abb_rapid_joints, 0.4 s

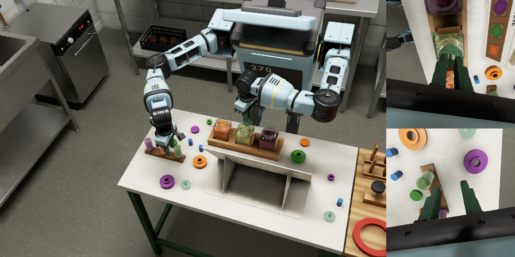R joints 105 44 -82 78 85 -92 -57, 580 -321 160, 0 0 -100, 100 0 0, 34. L joints 112 6 -87 108 -89 93 -7, 345 -49 196, 0 1 -100, 94 -33 -1, 13. Torso joints 449. Base. Camera 1428 274 1410, -59 -32 -74, -37 92 -11
T_ROB_R: MoveAbsJ [104.9,44.4,-82.2,78.0,84.6,-92.1,-56.5], vmax, fine, tool0;
T_ROB_R: g_MoveTo 34.1;
T_ROB_L: MoveAbsJ [111.8,5.8,-87.1,108.5,-88.5,93.1,-6.6], vmax, fine, tool0;
T_ROB_L: g_MoveTo 12.6;
Set_torso [449.4];
Set_base [0.0,0.0,0.0];

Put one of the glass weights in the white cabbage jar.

T_ROB_R: MoveAbsJ [104.8,44.4,-82.2,78.1,84.6,-92.0,-56.5], vmax, fine, tool0;
T_ROB_L: MoveAbsJ [111.4,4.3,-87.3,107.8,-89.0,92.7,-5.8], vmax, fine, tool0;
T_ROB_L: g_MoveTo 6.4;
